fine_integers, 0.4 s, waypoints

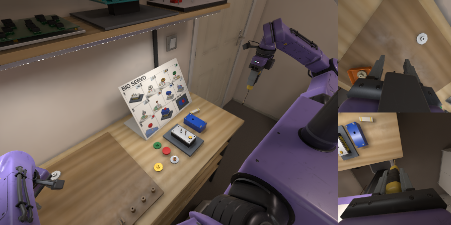R 319 -319 1140, 0 0 -100, 2 -100 0, 30. L 535 571 954, 16 9 -98, 58 -81 2, 54. Base. Camera 108 388 1523, 54 -49 -68, -67 -75 1
31882,-31931,113987,31406,314,29,2964,53511,57088,95371,-29423,-9518,-2865,5416,0,0,0

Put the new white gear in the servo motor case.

31910,-31895,114006,31414,312,7,2043,64280,54633,94370,-29515,-7202,-4700,5416,1,5,-7
